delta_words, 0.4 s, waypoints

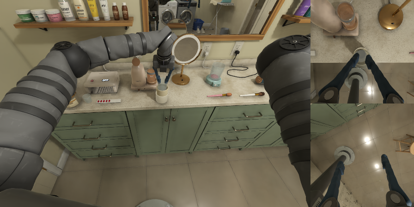R 579 260 158, 0 100 0, 99 0 -17, 124. L 43 416 591, 2 96 28, 100 0 -8, 22. Camera 568, 0 71 70, 100 0 0

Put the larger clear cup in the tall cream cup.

L down 38 near 1 tipaway 0 open 7
